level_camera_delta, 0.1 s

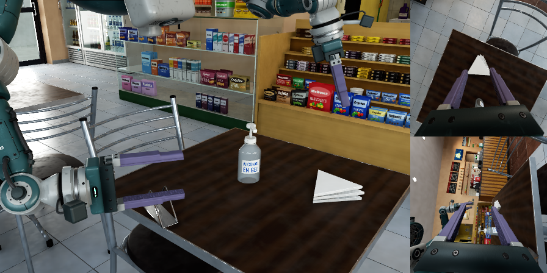R -48 271 525, 97 0 26, 0 100 0, 60. L 318 214 805, 33 94 -7, -21 0 -98, 52. Camera 1221, 0 36 93, 100 0 0

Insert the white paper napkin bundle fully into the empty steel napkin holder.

R500504500500500500500 L500503500
